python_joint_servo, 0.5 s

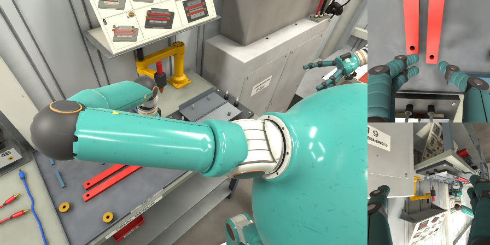R joints 13 59 27 119 110 -80 -138, 398 -284 151, 26 79 -56, -95 31 0, 126, tips 0 -75 146, 12 74 147, -12 74 147. L joints 40 110 -35 128 -85 64 62, 349 396 56, 0 0 -100, 93 38 0, 31, tips 0 25 146, 12 -24 147, -12 -24 147. Torso joints 413. Base. Camera -146 431 683, 64 -20 -74, -29 -96 0
right.servo_j([0.233, 1.021, 0.476, 2.085, 1.928, -1.399, -2.401])
right.gripper.move(0.126)
right.move_thumb(0.000, -0.075, 0.146)
right.move_index(0.012, 0.074, 0.147)
right.move_middle(-0.012, 0.074, 0.147)
left.servo_j([0.702, 1.927, -0.611, 2.233, -1.490, 1.124, 1.077])
left.gripper.move(0.031)
left.move_thumb(0.000, 0.025, 0.146)
left.move_index(0.012, -0.024, 0.147)
left.move_middle(-0.012, -0.024, 0.147)
torso.move(0.413)
base.move(0.000, 0.000, 0.000)

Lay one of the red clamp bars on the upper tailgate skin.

left.servo_j([0.637, 2.117, -0.752, 2.160, -1.358, 0.891, 0.824])
left.gripper.move(0.032)
